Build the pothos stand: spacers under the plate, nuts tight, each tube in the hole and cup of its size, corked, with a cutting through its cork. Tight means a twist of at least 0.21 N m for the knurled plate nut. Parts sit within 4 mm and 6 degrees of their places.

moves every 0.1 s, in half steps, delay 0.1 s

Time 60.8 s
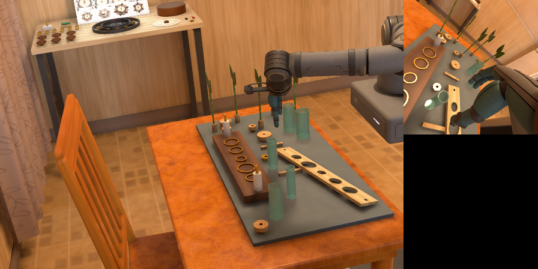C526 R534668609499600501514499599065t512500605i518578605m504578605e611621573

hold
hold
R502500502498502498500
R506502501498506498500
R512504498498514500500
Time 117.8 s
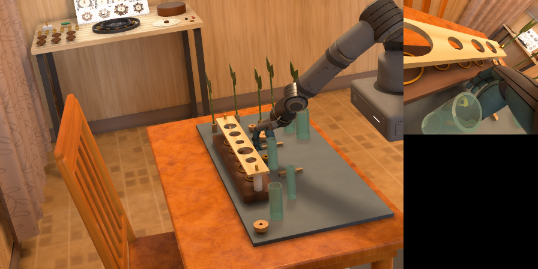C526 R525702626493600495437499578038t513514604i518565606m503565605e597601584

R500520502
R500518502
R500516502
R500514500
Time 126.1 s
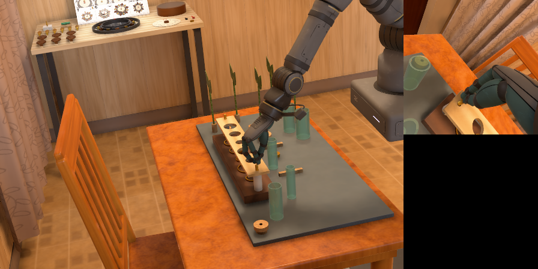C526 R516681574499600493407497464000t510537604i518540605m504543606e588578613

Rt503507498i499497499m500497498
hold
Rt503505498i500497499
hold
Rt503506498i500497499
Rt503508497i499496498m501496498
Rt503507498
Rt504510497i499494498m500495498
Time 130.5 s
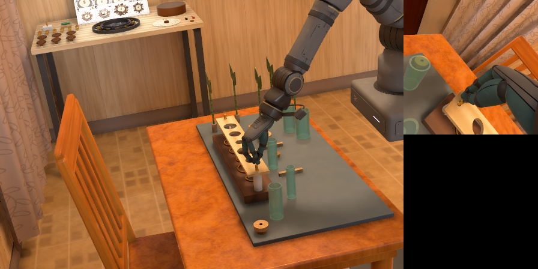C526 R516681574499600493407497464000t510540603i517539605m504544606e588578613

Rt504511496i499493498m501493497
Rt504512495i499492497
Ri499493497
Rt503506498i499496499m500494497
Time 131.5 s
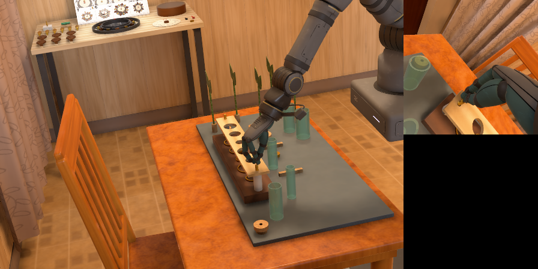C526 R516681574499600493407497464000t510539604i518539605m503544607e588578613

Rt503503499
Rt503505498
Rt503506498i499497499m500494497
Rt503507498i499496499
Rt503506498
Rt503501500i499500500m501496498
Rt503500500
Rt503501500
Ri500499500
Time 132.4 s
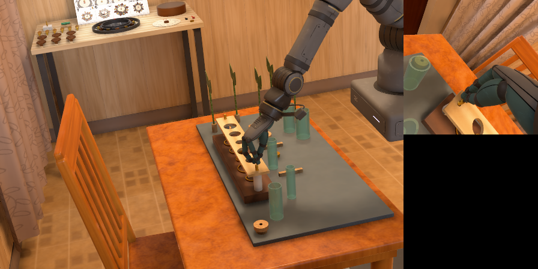C526 R516681574499600493407497464000t510539604i518539605m504544607e588578613

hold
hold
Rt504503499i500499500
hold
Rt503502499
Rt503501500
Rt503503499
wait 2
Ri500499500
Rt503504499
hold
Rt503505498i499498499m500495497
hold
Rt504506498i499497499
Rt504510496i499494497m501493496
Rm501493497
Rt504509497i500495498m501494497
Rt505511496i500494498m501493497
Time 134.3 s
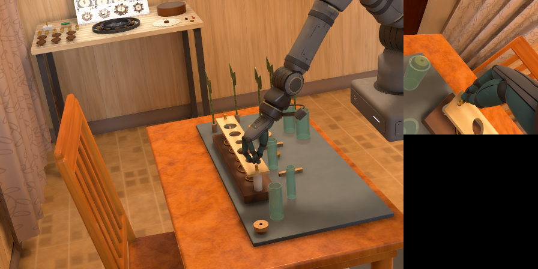C526 R516681574499600493407497464000t509540603i516538604m503544606e588578613

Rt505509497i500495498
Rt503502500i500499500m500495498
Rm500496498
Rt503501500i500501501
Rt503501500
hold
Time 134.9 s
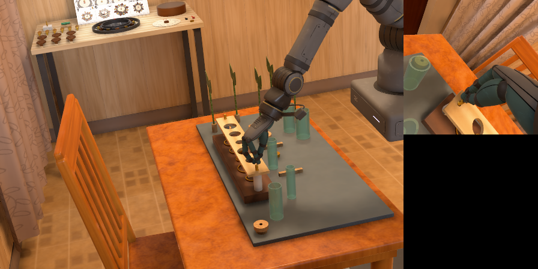C526 R516681574499600493407497464000t510539604i517539604m504544607e588578613

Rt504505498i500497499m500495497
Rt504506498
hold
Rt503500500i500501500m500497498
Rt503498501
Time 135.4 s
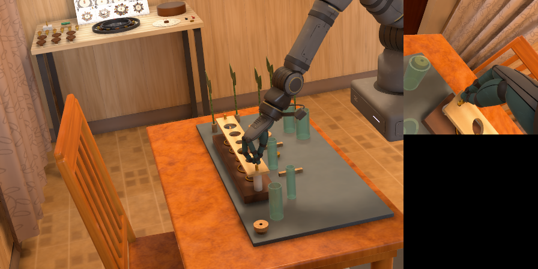C526 R516681574499600493407497464000t510539604i518539604m503544606e588578613

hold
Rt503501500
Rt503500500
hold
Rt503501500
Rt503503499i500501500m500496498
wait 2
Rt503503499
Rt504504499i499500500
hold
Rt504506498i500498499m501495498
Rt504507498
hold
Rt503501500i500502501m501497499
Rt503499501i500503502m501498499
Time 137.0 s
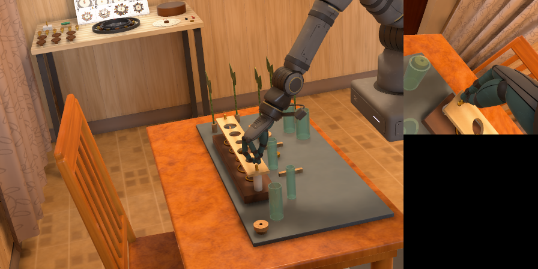C526 R516681574499600493407497464000t510539603i518537604m503543606e588578613

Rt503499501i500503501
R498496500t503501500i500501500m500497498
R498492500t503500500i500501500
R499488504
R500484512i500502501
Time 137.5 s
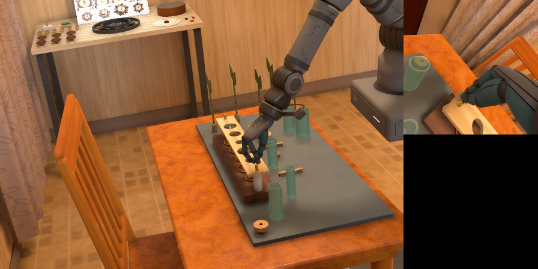C526 R516680574499600493407497464000t510538604i518538604m503544606e588578613

R501480524500504500500t503499500i500504501m501499499
R504476538502508500500
R509478553502512500500t503492501i501510501m500504499
R516484568502514498500t503496501i500506501m500500499
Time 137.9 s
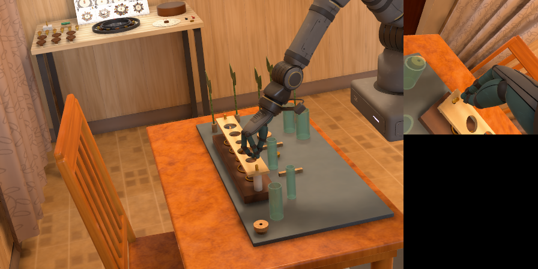C526 R516677577499600494406497465000t509538604i517539604m503544606e590576615

R518488580502516498500t503491501i500512501m500505499
R516490587504518499500t502497500i500503500m500501500
R517492591504518499500t501493500i500507500m500507500
R517492591504518499500t500498500i500501500m500502500
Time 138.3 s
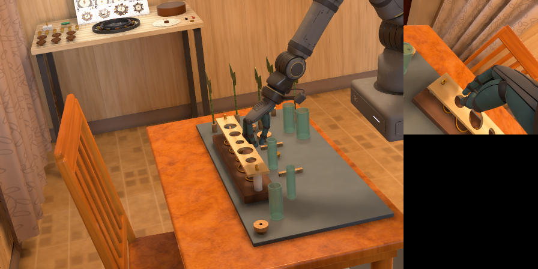C526 R519675590499600495403498474005t512531604i518549605m503548605e595572620

R518492596504518499500t500493500i500507500m500507500
R518490598504520499500t500498500i500502500m500502500
R517492594504518497500t500493500i500507500m500507500
R514492589504518497500t500498500i500502500m500502500
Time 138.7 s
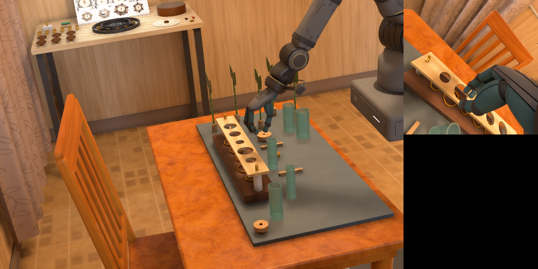C526 R522674606498600497401498485015t513526604i518553605m503554605e599568624

R511494575504514497500t500493500i500506500m500506500
R509496563504512499500t500498500i500501500m500501500
R505496546502510500500t500493500i500506500m500506500
R503498532t500492500i500507500m500507500
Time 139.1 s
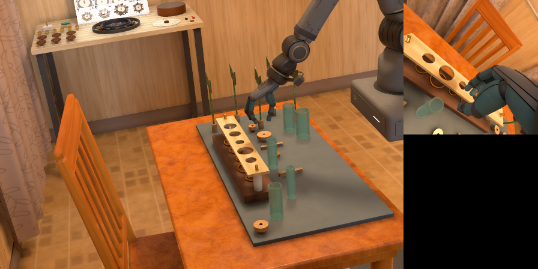C526 R525672619499600499400499494025t512521604i518558605m503558605e601566629

Ri500507500
hold
hold
hold
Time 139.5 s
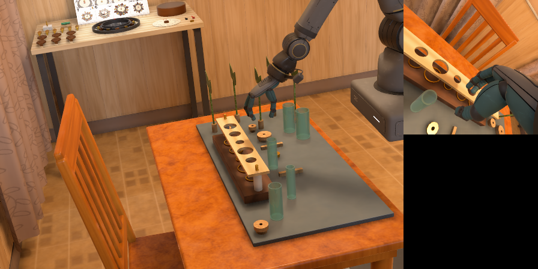C526 R525672623499600499400499497040t512513604i518566605m503565605e602566630

hold
R501504504502498500500
R504512507502496500500
R513524512500490500500
R520534516500484500500t500501500i500499500
R527546521500480500500
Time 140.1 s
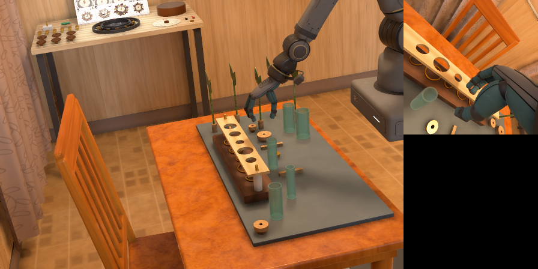C526 R526674624500600500400500494040t512513604i518566605m503565605e601566631

R529556523500476498500t500502500
R526564519498478498500t500501500m500499500
R522566516498480500500
R517566511498486500500
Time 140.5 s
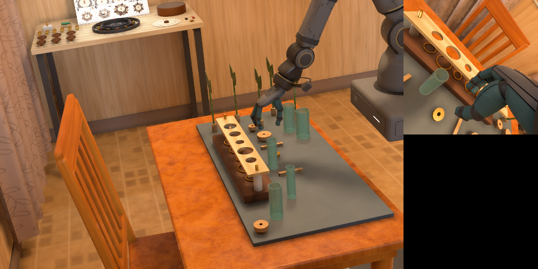C526 R530683628500600500402500481038t512514604i518565605m503565605e595569639

R510564508500490500500
R506560507
R501556506
R501550504
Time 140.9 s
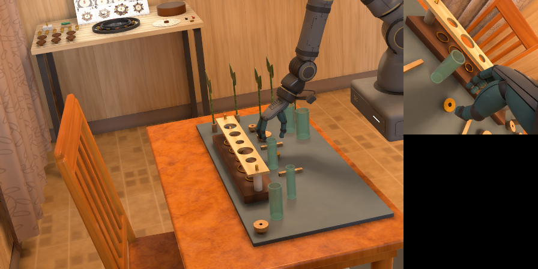C526 R533694629500600500403500475038t512514604i518565605m503564605e586575641

R500542500
R500530498
R500520498
R498510500
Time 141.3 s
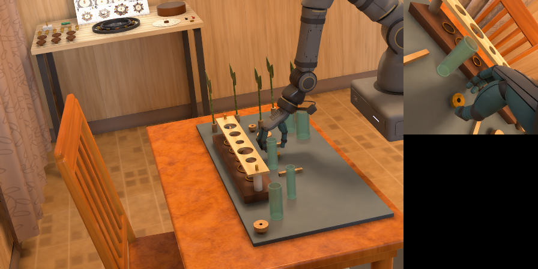C526 R533702630500600500403500474038t512514604i518565605m503564605e580580641

R498504502
hold
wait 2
R500500500
R502502500
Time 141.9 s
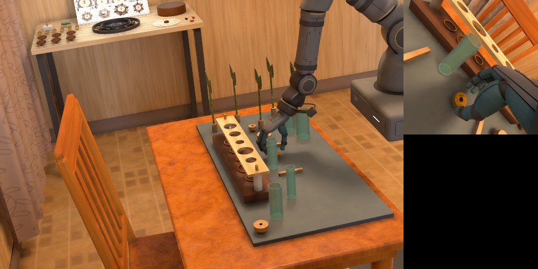C526 R533703630500600500403500475038t512514604i518565605m503564605e579581641

R504506499
R504510499
R502514500
R500516500
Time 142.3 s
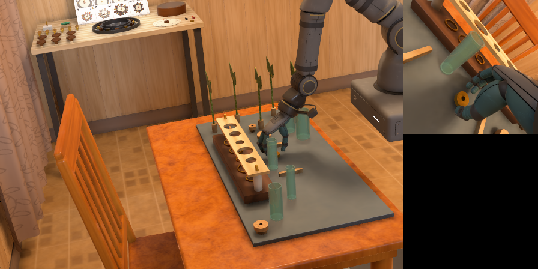C526 R533705629500600500403500475038t512514604i518565605m503564605e579582641

R500516500
R500514500
R500510500
R500506500
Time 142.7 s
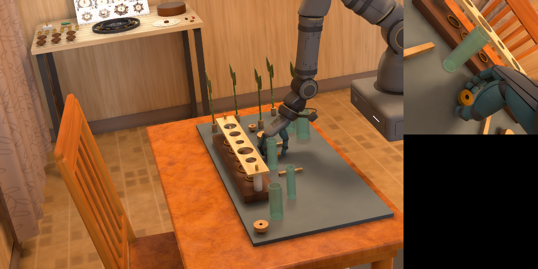C526 R533707629500600500403500475038t512514604i518565605m503564605e577584640

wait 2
Rt500502500i500497500m500497500
Rt500505500i500495500m500495500
hold
Ri500494500m500495500
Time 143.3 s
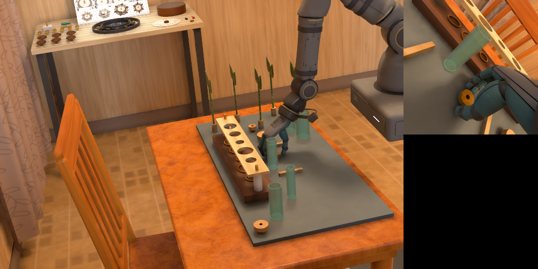C526 R533708629500600500403499475035t512515604i518564606m503562605e576585640

Rt500504500i500494500m500495500
Rt500504500i500493499m500495500
Rt500504500i500492499m500495500
Rt500502500i500492499m500495500
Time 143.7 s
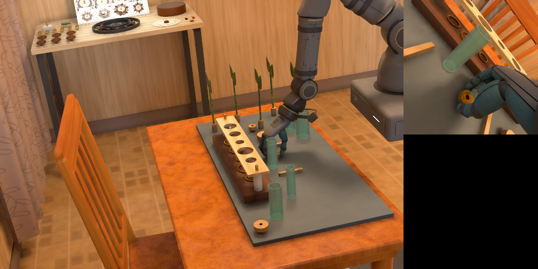C526 R533707629499600500403499475026t513520604i518562606m503556605e576585640

Rt500499500i500495500m500500499
Rt500503499i500499500m500498499
R502500502t501508498i500498499m500498499
R502496502t501509498i500497498m500497499
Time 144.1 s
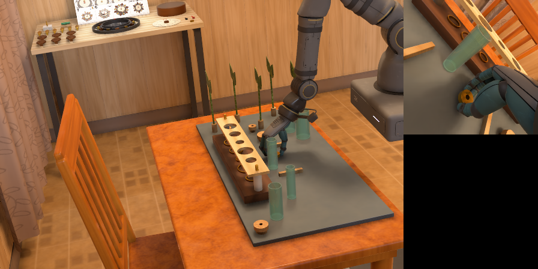C526 R533708629500600500403500475022t513520604i518556606m503555605e576585640

R500492502i500495498
R500488502m500496499
R500488502i499495499
R500490502
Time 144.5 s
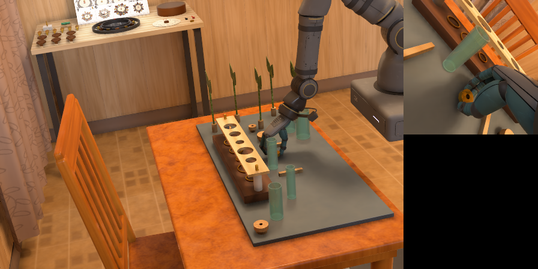C526 R533707630500600500403500475021t513522604i518556605m503554605e577584641

R500494500
hold
hold
hold
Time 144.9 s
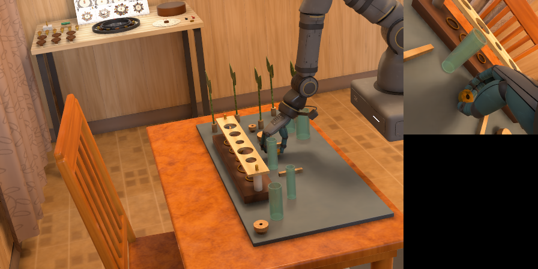C526 R534705629500600500403500475020t513522604i517556605m503554605e578583641

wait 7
Rt499507498
hold
hold
hold
hold
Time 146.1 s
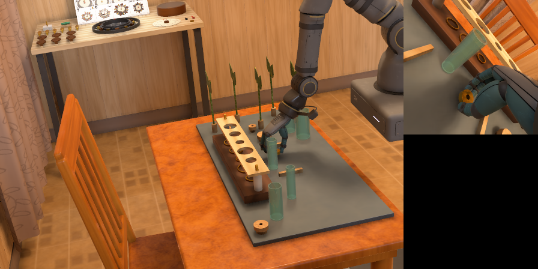C526 R534705629500600500403500475020t512522604i517556605m503554605e578583641

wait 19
Rt501508499i500496499m501497499
hold
hold
hold
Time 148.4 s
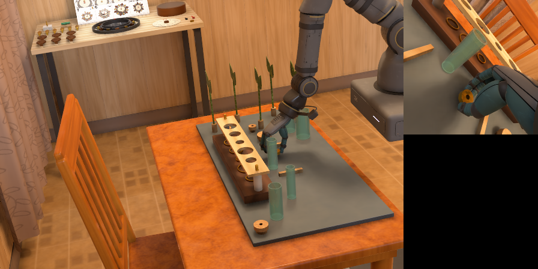C526 R534705629500600500403500475020t512522604i518556605m503554605e578583641

R498494500
R498488500
R498478500
R500468500
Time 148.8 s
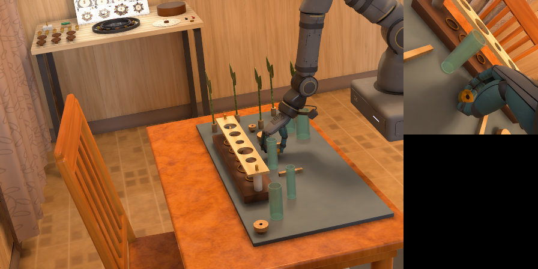C526 R533705629500600500403500475020t512522604i518556605m504554605e578582641

R500452500
R500440500
R498432498
R497430496
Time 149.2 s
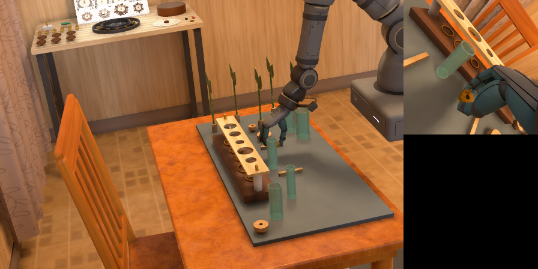C526 R533698629500600500403500475020t512522604i518556605m504554605e584577641

R498432492
R496438482
R493450467
R486460450
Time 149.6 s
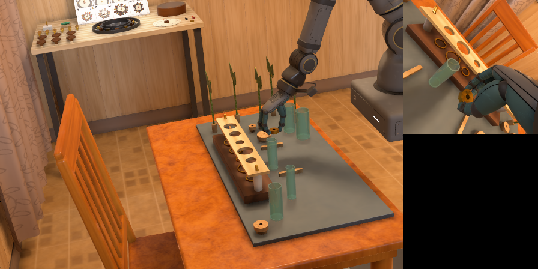C526 R533686628500600500403500475020t512522604i518556605m504554605e594570641

R478472433500498502500
R471480420
R470484412
R469486408498498502500
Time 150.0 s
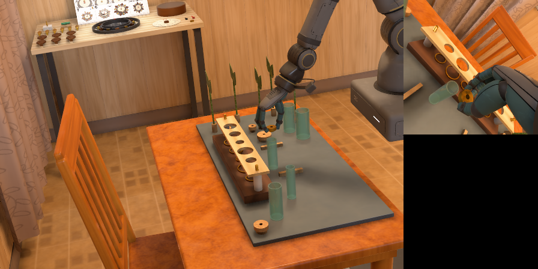C526 R530680618499600500403499474020t512522604i518556605m504554605e597568635

R469488406
R469490406498498502500
R466492405500496502500
R467496407
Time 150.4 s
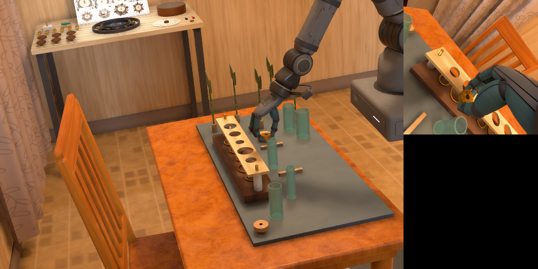C526 R524678601498600500404498473020t512522604i518556605m504554605e596570625

R467498411500498502500
R471500418
R475502430
R480506441500498502500
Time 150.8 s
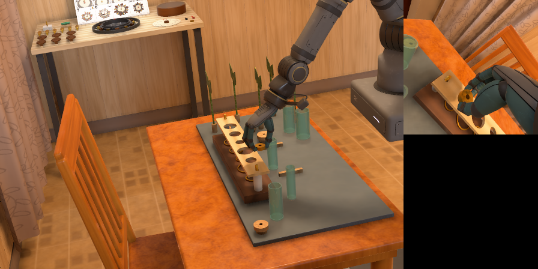C526 R519678586498600500404498472020t512522604i518556605m504554605e595574613

R484512454
R487514468
R492516481
R494512491
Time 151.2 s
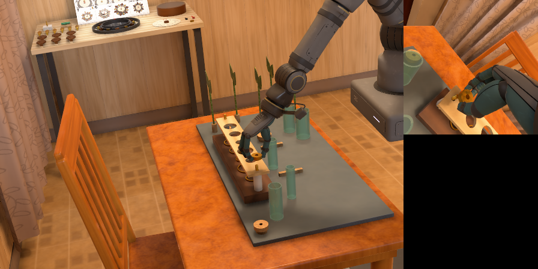C526 R516680576497600500404497471020t512522604i518556605m504554605e594579605

R497510496t502508498
R500504500
hold
hold
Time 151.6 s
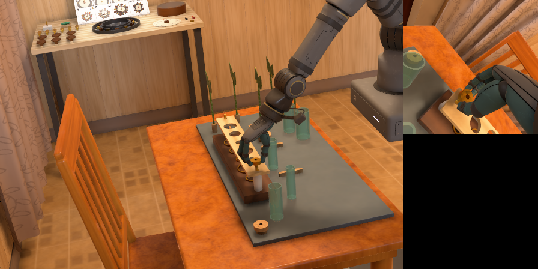C526 R515681575497600500404497471020t513522604i518556605m504554605e593580604

hold
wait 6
R498500502t499507498
R498502502
hold
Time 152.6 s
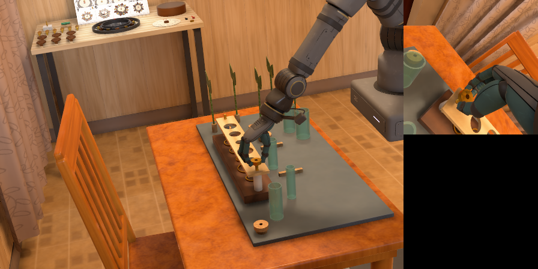C526 R515682575497600500404497471020t514522604i518556605m504554605e593580604

R500502502
R501502504
hold
hold
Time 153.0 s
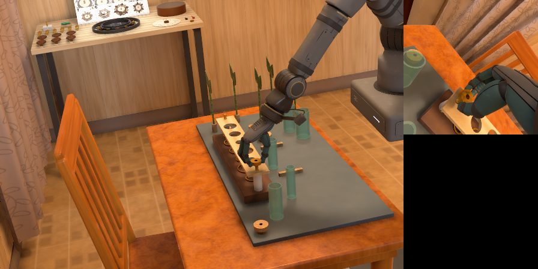C526 R515682575497600500404497471020t513522604i518556605m504554605e593580604

hold
hold
R500500500
R502500500
R502502500
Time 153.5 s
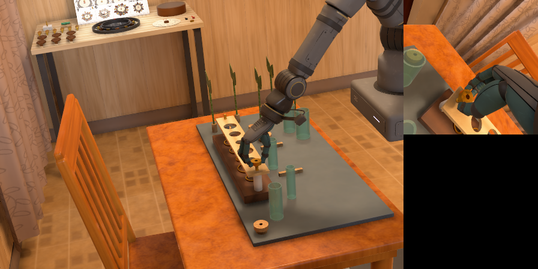C526 R515682575497600500404497471020t513522604i518556605m504554605e593580604

R502502500
hold
R500502500
Rt501505499i500498500m500498499
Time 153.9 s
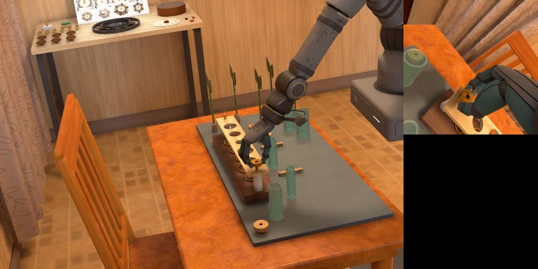C526 R516683575497600500404497471020t512522604i518556605m504554605e593581604

R500502502
R500502502
hold
hold
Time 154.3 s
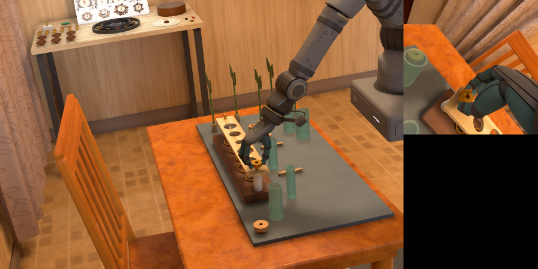C526 R516683575497600500404497471021t513522604i518557605m503554605e593581603

hold
R500500502
R500502502
hold
R500504500
hold
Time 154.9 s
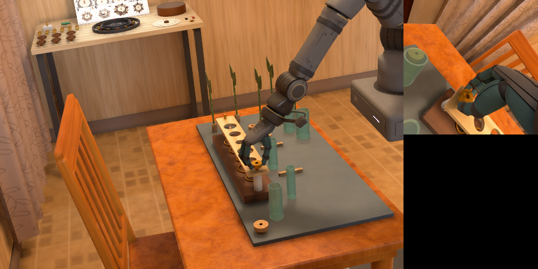C526 R516684575497600500404497471021t513522604i518557605m503555605e593581603

R498502502
hold
hold
R500498502
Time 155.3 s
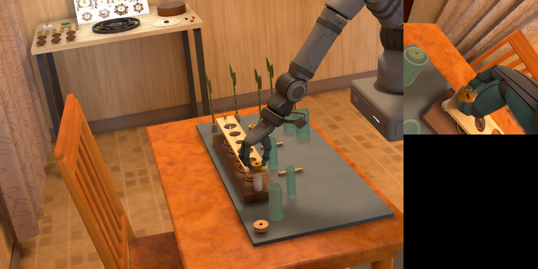C526 R516684575497600500404497471021t513522604i518557605m503555605e592581603

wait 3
R498500502
hold
R498502502
Rt499504499i500496499
R498502502
